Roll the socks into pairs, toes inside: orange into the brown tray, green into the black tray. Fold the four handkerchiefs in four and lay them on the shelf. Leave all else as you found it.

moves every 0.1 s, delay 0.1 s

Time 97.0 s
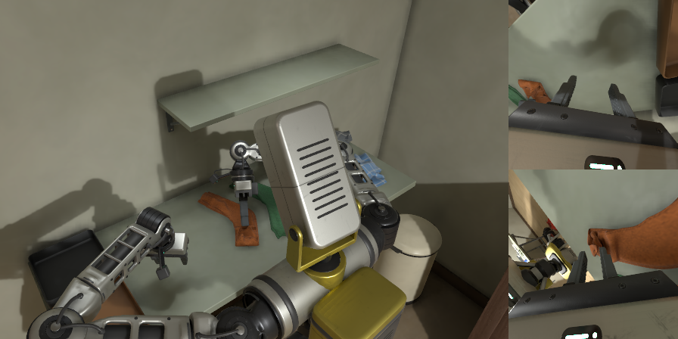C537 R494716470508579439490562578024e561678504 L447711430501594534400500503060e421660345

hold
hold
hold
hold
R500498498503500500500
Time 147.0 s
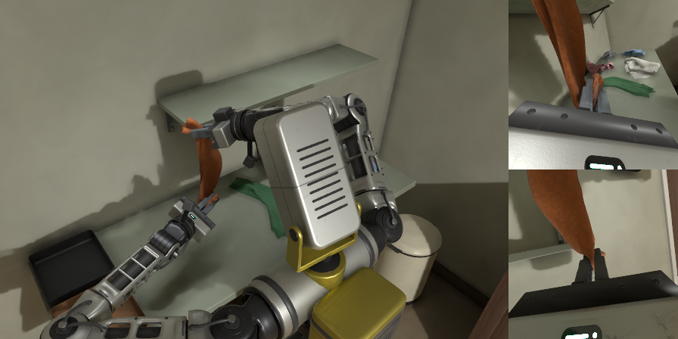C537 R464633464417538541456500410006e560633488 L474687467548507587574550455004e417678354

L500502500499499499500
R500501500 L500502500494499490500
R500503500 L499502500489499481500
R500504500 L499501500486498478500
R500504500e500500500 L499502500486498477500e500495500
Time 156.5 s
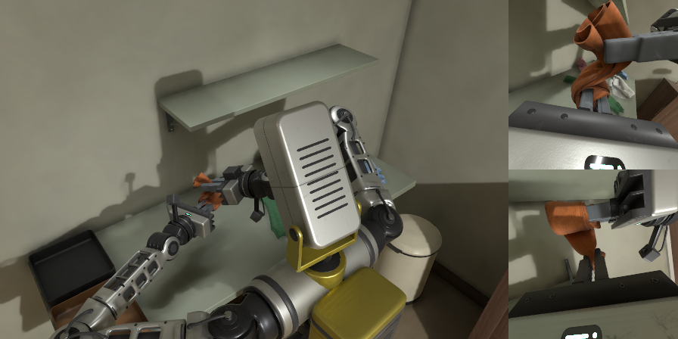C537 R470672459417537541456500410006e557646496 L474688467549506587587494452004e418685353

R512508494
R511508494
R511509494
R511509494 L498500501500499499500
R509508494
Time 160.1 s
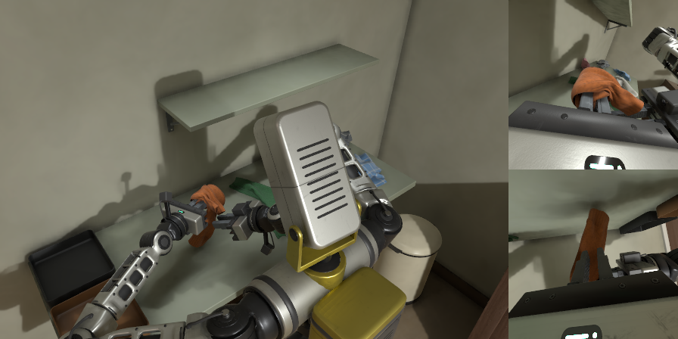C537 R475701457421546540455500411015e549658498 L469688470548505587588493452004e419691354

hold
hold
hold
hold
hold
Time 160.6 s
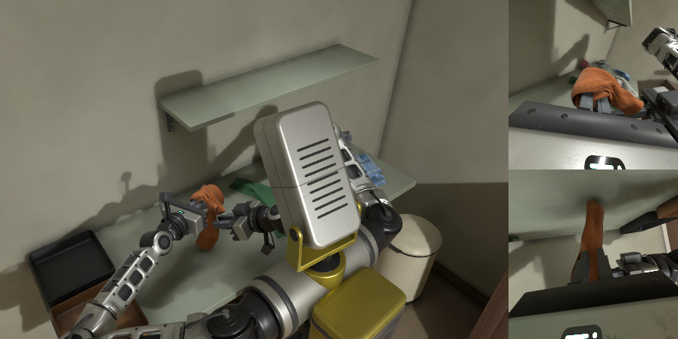C537 R475701457421546540455500411015e549658498 L469688470548505587588493452004e419691354

hold
hold
hold
hold
hold
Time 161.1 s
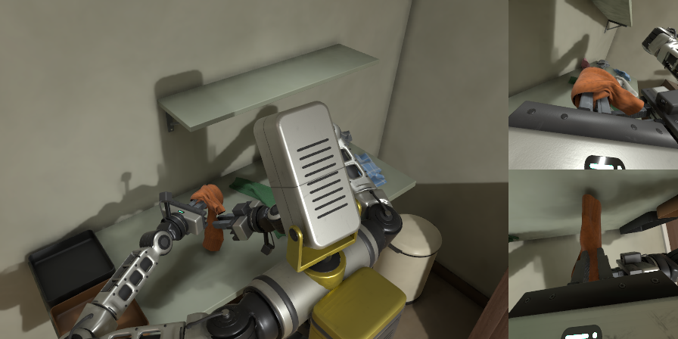C537 R475701457421546540455500411015e549658498 L469688470548505587588493452004e419691354

hold
hold
hold
hold
hold
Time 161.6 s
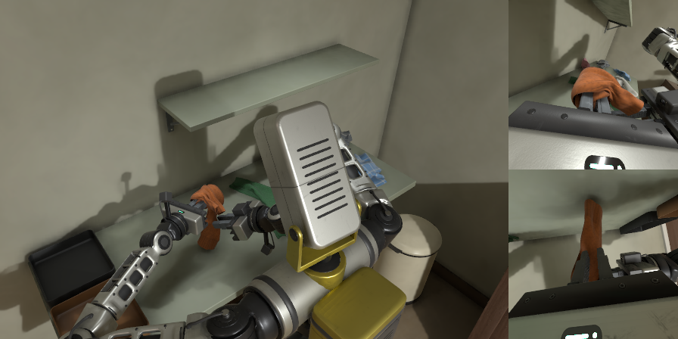C537 R475701457421546540455500411015e549658498 L469688470548505587588493452004e419691354

hold
hold
hold
hold
hold
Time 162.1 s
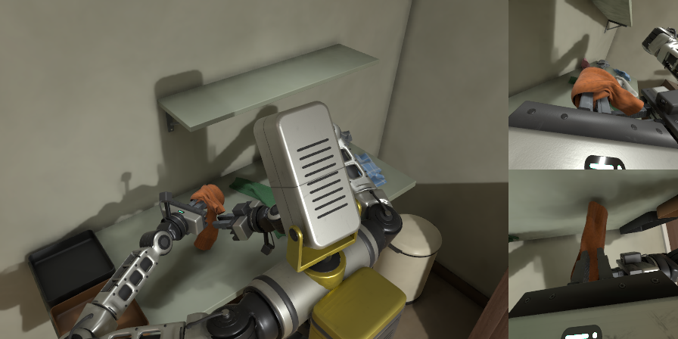C537 R475701457421546540455500411015e549658498 L469688470548505587588493452004e419691354

hold
hold
hold
hold
hold
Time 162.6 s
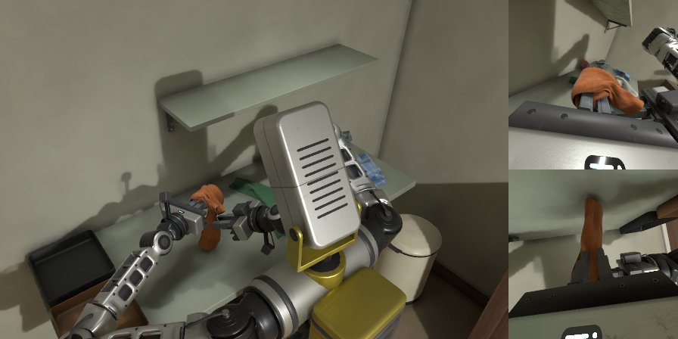C537 R475701457421546540455500411015e549658498 L469688470548505587588493452004e419691354

hold
hold
hold
hold
hold
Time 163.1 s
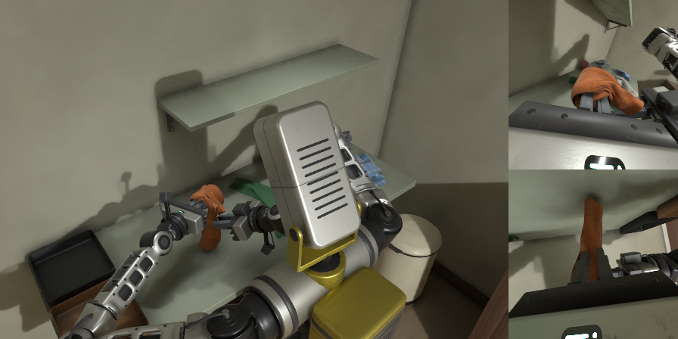C537 R475701457421546540455500411015e549658498 L469688470548505587588493452004e419691354

hold
hold
hold
hold
hold
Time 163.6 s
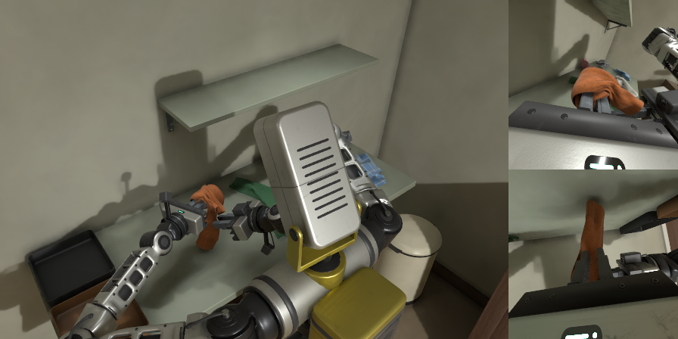C537 R475701457421546540455500411015e549658498 L469688470548505587588493452004e419691354

hold
hold
hold
hold
hold
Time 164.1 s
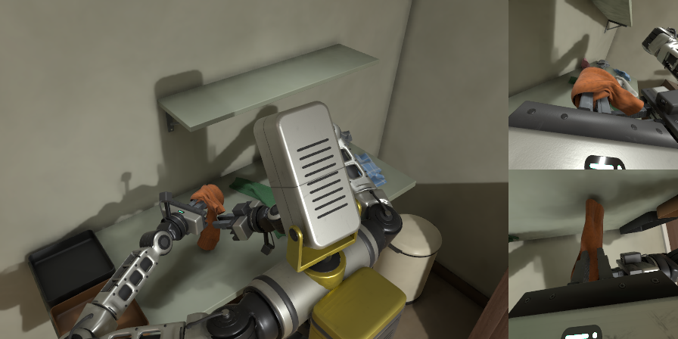C537 R475701457421546540455500411015e549658498 L469688470548505587588493452004e419691354

hold
R506501506499503498504
R512502513498506496512
R518503520497509494500
R521503524495511493504
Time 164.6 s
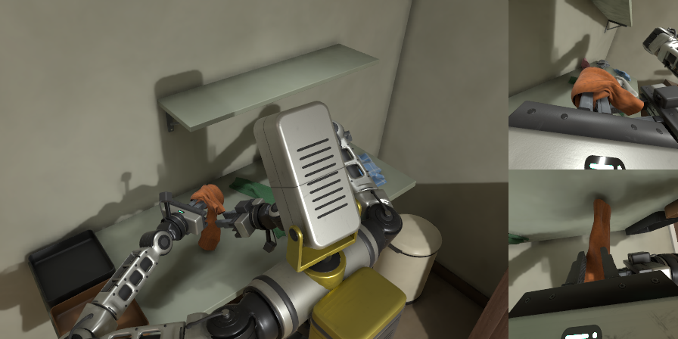C537 R479702462427552545447500415027e554658499 L469688470548505587588493452004e419691354

R519503523494512493500
R515504521493512493500
R513504520492513494500
R512504519492513495504
R510504518492512495500
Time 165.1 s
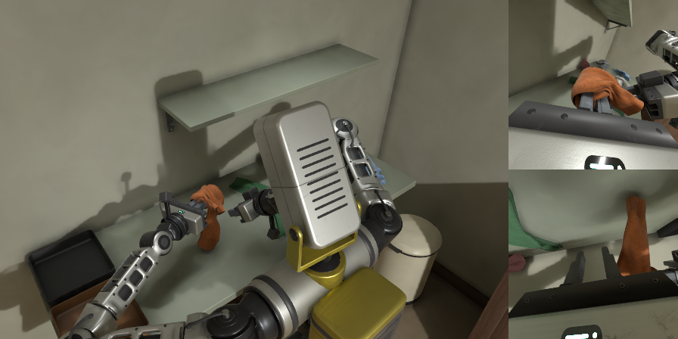C537 R488704474446566552429497430035e562658502 L469688470548505587588493452004e419691354

R510504518492512495500
R509504518492512495500
R508504517492512494504
R507504516492512494500
R506503516493512495500
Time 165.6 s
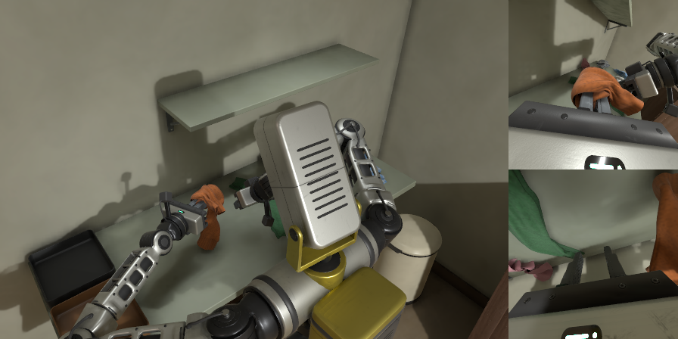C537 R492706484466579550414496449039e566659503 L469688470548505587588493452004e419691354

R504503515493513495500
R502504514492513495505
R500504513492512495500
R499504511492511495500
R498503508494509496500
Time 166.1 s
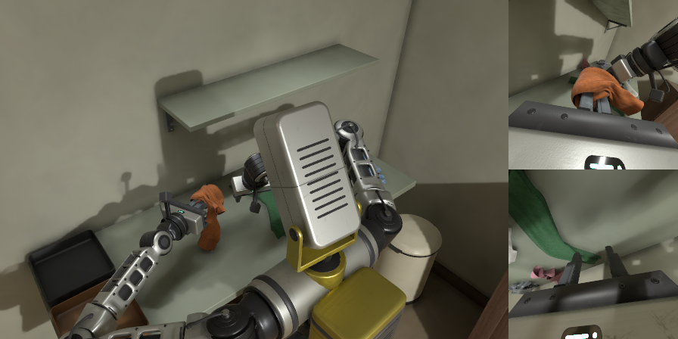C537 R493708492486589544404499471044e564660503 L469688470548505587588493452004e419691354

R498502506496507497500
hold
hold
R500500500
hold
L500501500
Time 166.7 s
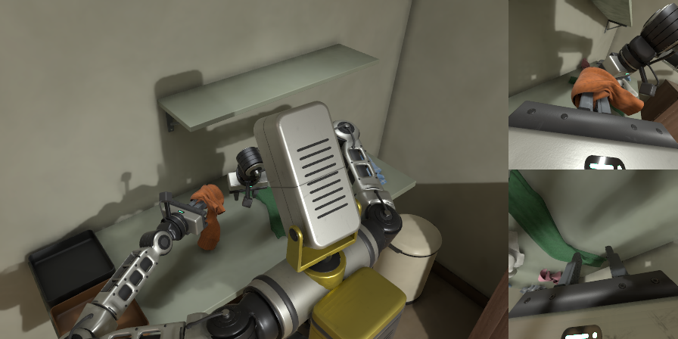C537 R493709493491591541403500477044e563661503 L469688470548505587588493452004e419691354

L500505500500501501500
L500510500500501503500
L501516499499501504500
L502519499499501505500
L504519498498502505500
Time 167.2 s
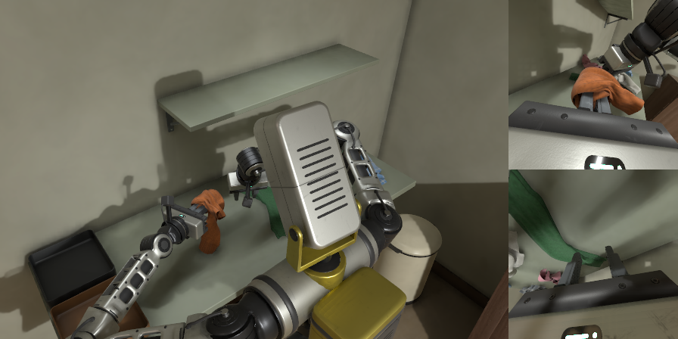C537 R493709493491591541403500477044e563661503 L469694469549509587587498451004e419694353

L506518496497502504500
L509516493497502503500
L512514490497502502500
L513515489497502502500
L512515490497502502500
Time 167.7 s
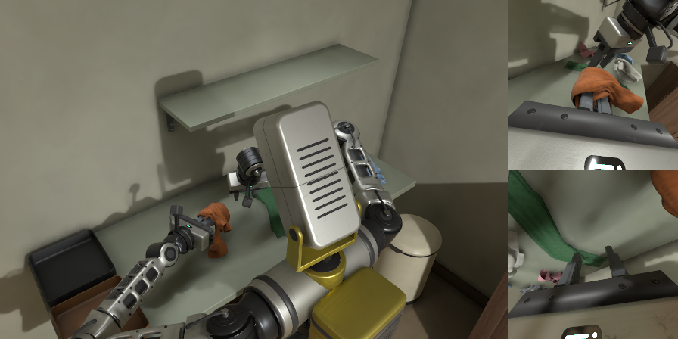C537 R493709493491591541403500477044e563661503 L475703465552517584585500448004e419693352

L512515491497502502500
L511516491497502502500
L510517491497502501500
L510517492497502501500e499493503
L510517492497502502500e498491503
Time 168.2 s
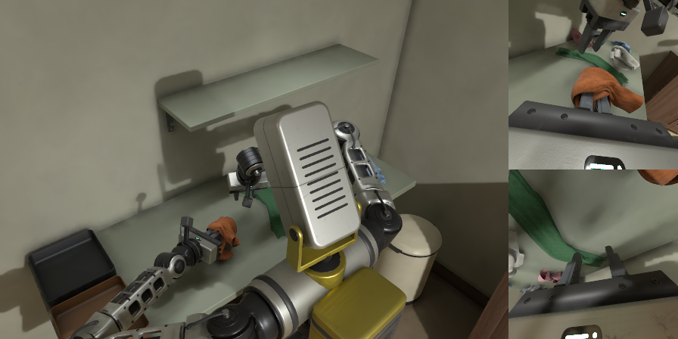C537 R493709493491591541403500477044e563661503 L481712460554523581583500445004e419690352

L510516492497502502500e499499500
L509517491498503501500e501505500
L509517492498503501500e501506500
L507514494498502501500
L506509495499502501500
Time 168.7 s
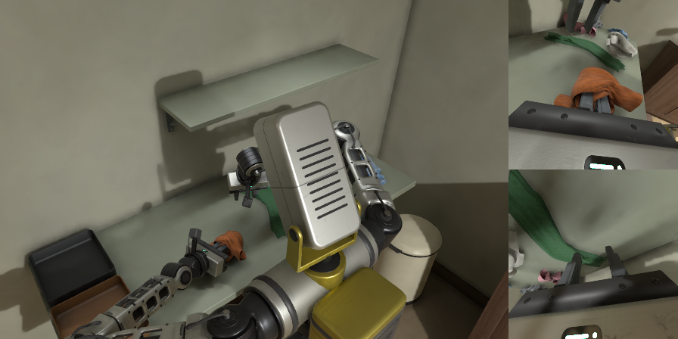C537 R493708493491591541403500477044e563661503 L485721456557527578581500441004e419692352

L503505497
hold
hold
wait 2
R499500500499501500500 L501500500
R497502497498503501500
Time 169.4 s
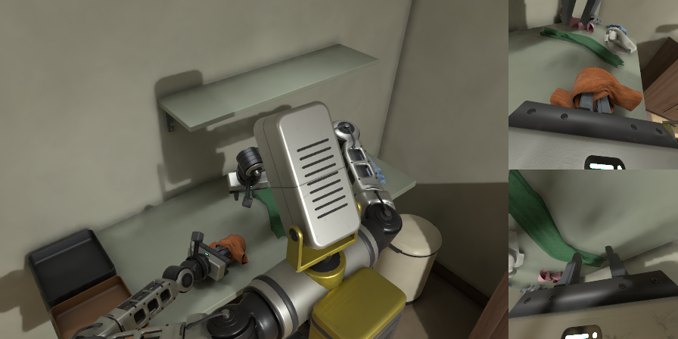C537 R492709493491591540402500478044e563661502 L486722456557528577580500440004e419692352

R494504494496505501496
R491506491494509502500
R489507488492511502500
R488507487492512502500e486501497
R488507487492512503495
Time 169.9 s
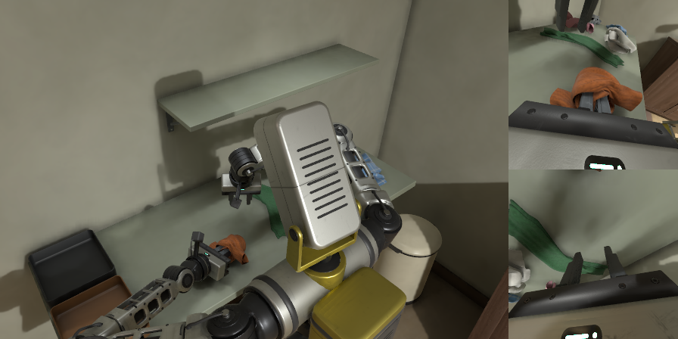C537 R488712488494595531400496495040e556662501 L486722456557528577580500440004e419692352

R489507487492512503500
R490507487491512503497
R490506487491512503500
R490505487492512502500
R490505487492512502500
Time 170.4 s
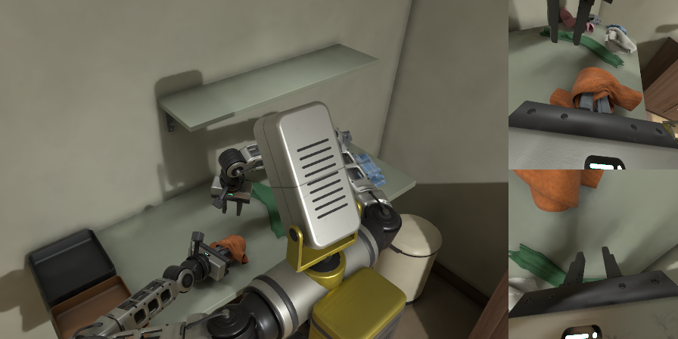C537 R482715480495598517402492519032e551665500 L486722456557528577580500440004e419692352

R490504487491512503500
R491503489490511504500
R493503489489509503497
R493502489488509503500
R493502488488509503500
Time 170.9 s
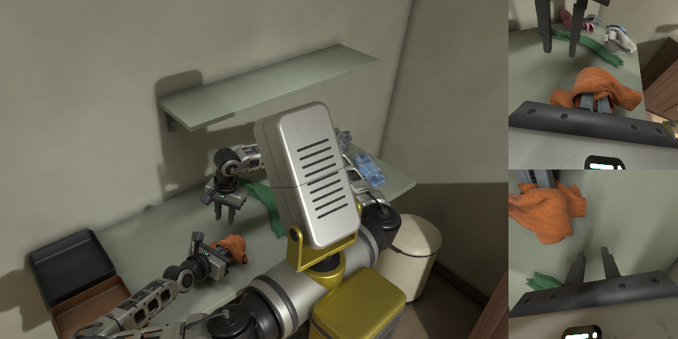C537 R477717474491600498409493540029e549670500 L486722456557528577580500440004e419692352

R494502488489509504500
R494502488489509504500
R493502486488509503500
R491504484488509503500
R489511479490507504500
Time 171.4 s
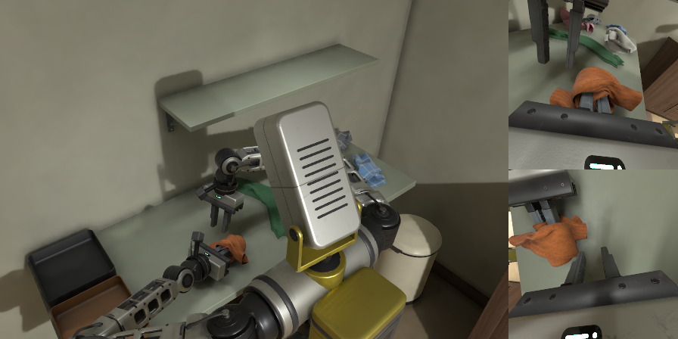C537 R473718466483596478418499557029e550675501 L486722456557528577580500440004e419692352

R488518476491504505500
R492520483494501504500
R497518492497500502500
R500511497
R500504500
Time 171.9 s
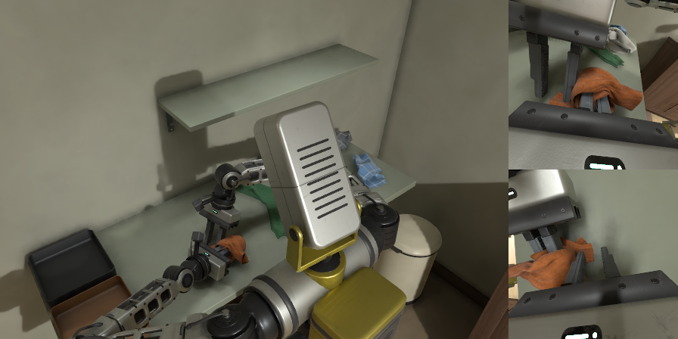C537 R470727458477593469420500560029e549683501 L486722456557528577580500440004e419692352

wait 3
R500501500
hold
R500502500
hold
hold
R500502500500500500496
R501502500
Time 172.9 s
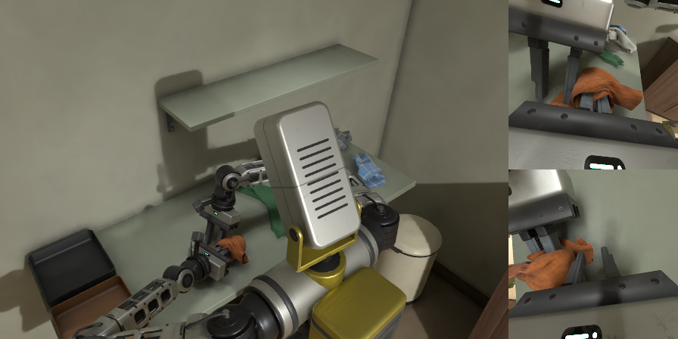C537 R470728458477592469420500560026e550683501 L486722456557528577580500440004e419692352

R501501500500500500496
R501501499
R501502499500500500496
R502501499
R502501499501500500496
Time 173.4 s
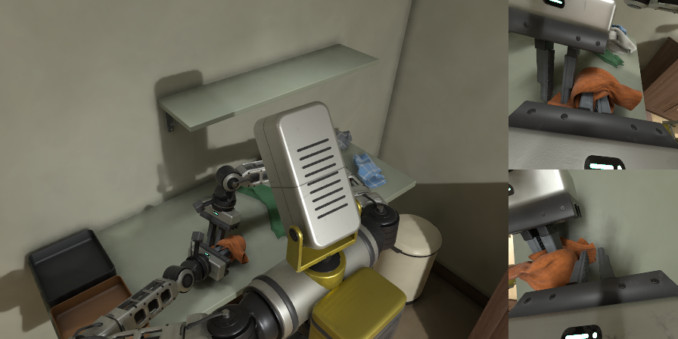C537 R470728458477592469420500560018e550683501 L486722456557528577580500440004e419692352

hold
R501502499500500500497
hold
R501502499500500500497
R502502499
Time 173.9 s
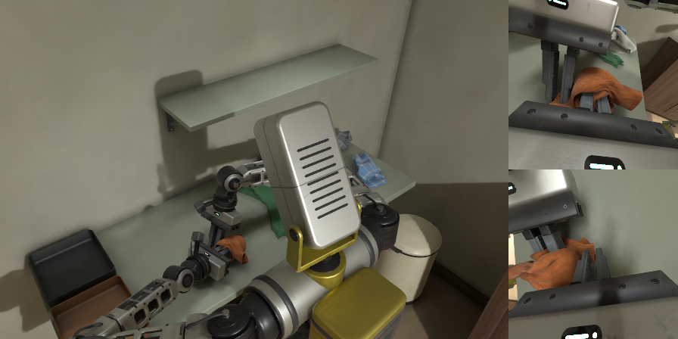C537 R471728458477592470420500560007e550683501 L486722456557528577580500440004e419692352

R502502499500500499497
hold
R501503499
R502502498
hold
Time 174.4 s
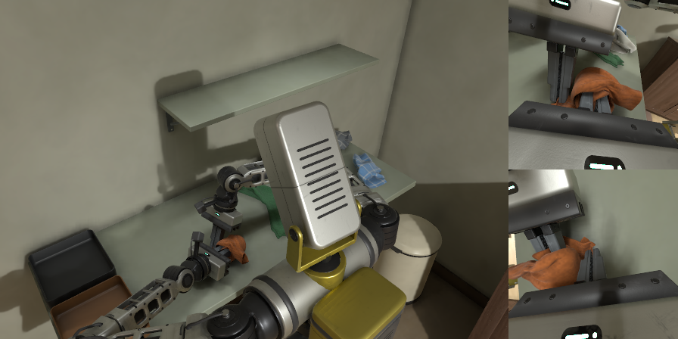C537 R472728457477593470420500560002e551683501 L486722456557528577580500440004e419692352

hold
R501503499
R501502499
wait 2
R501501499
R501498500500499500500
R500496500
R500495500
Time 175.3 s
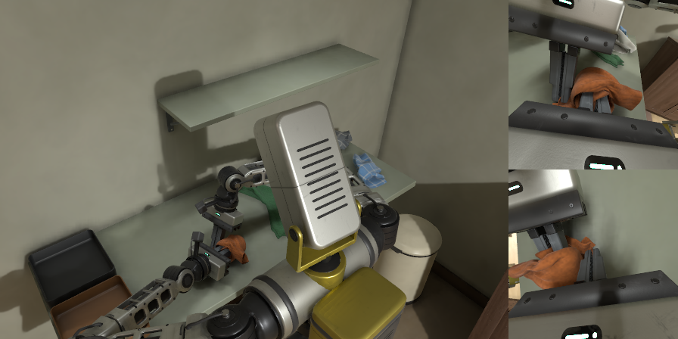C537 R472727457478593469419500559002e551683501 L486722456557528577580500440004e419692352

R500494500
R500494500
R500494500
R500494500
R500494500501500500500
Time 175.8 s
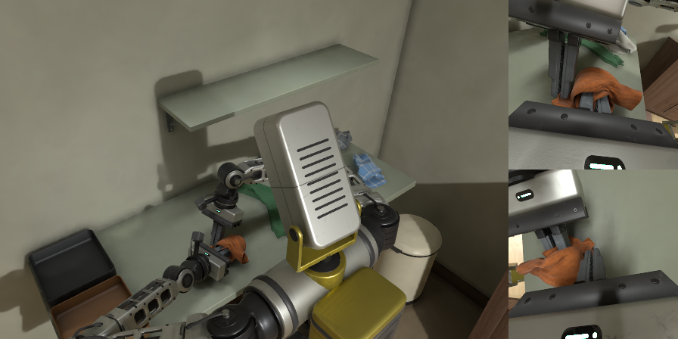C537 R472723457478593470419500559002e551681501 L486722456557528577580500440004e419692352

R500495500
R500495500
R500494500500499501500
R500494500
R501495500501500501500
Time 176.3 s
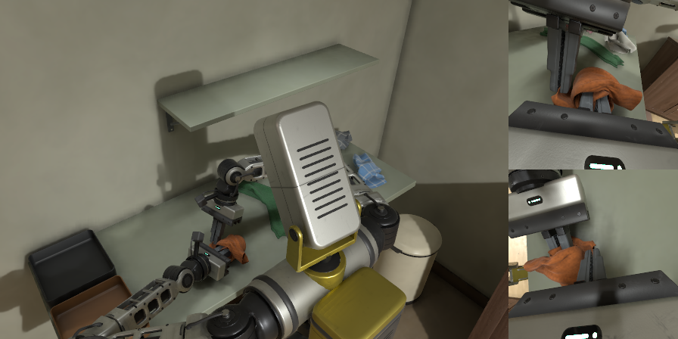C537 R472720457477593470419499559002e551680501 L486722456557528577580500440004e419692352

R501495500
R500494500
R500494500500500501500
R501495500501500501500
R501495500501500501500
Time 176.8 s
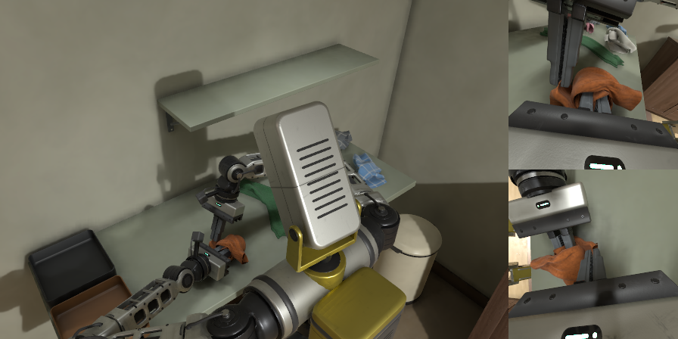C537 R473717457475593472419496559002e551678502 L486722456557528577580500440004e419692352

R501494499
R501494499501500501500
R501494500
R501495500500500501500
R501495500500500501500
